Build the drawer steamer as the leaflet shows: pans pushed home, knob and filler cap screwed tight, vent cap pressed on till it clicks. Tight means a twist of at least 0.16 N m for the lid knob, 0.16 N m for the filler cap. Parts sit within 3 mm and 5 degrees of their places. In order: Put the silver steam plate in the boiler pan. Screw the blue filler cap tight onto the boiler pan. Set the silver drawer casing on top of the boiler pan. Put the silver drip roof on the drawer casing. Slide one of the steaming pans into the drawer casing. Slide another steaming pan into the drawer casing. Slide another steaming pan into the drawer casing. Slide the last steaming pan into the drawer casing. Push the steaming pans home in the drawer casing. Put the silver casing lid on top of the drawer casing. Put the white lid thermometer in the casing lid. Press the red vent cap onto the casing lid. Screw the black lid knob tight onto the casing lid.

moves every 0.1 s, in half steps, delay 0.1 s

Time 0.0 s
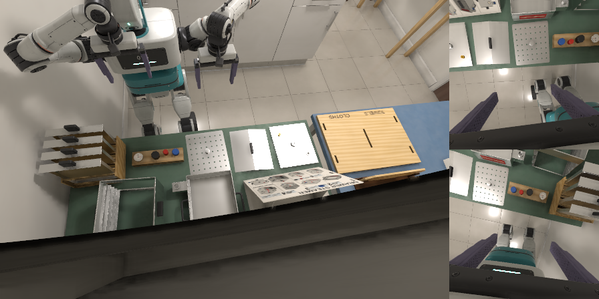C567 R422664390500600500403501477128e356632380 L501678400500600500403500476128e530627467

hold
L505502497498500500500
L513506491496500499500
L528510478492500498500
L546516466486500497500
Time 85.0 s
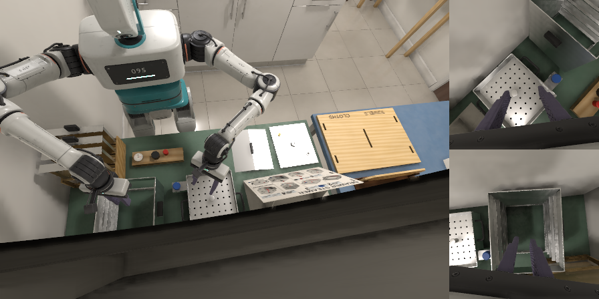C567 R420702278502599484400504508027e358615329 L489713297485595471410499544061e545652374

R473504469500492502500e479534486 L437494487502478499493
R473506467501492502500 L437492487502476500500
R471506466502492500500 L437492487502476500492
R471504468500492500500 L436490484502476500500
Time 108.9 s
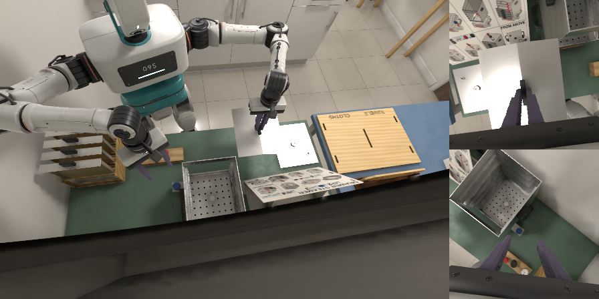C567 R456675302511599487422501438064e374611316 L548693359501600491401500488011e561646437

L456460469
L444470460
L437474453e488476439
L431476451
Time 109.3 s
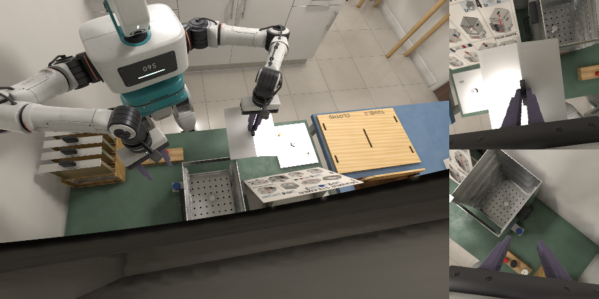C567 R457675302511599487422500438064e374611316 L537688352501600491401500488011e559642425

L431478448
L436480446
L442482443
L451486436500498500500e466480433
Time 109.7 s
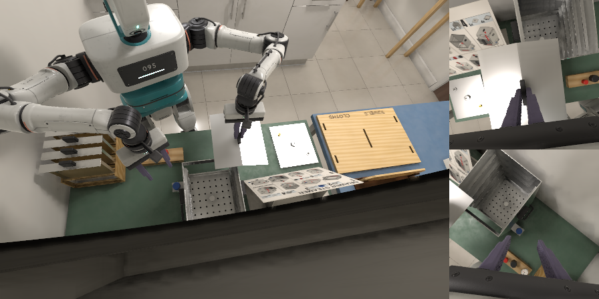C567 R456675302511599487422500438064e374611316 L522683340501600492401500488011e553638409

L458490431
L465494428497498501500
L467498427497498501500
L466500424498498499500
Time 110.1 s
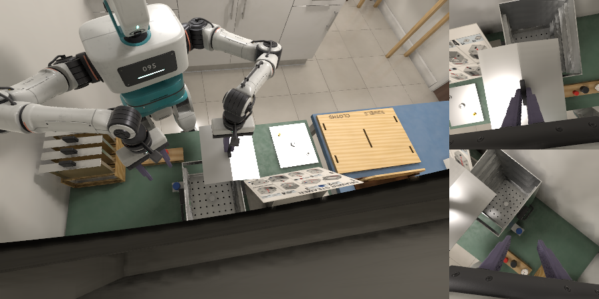C567 R456675302511599487422500438064e374611316 L514682324501600492401499486011e544635394

L463500422498498499500
L466500422
L468504421
L472514423498498499500
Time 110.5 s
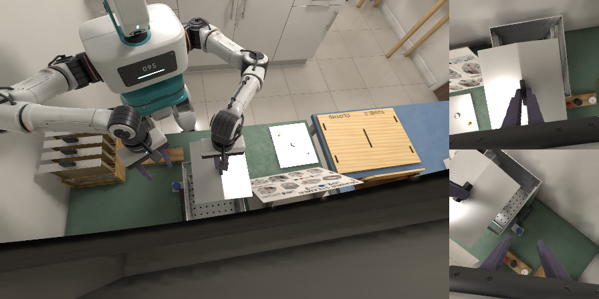C567 R456675302511599487422500438064e374611316 L506683306501600492401499485011e529635380

L476522427
L484524443
L488524459
L494520478
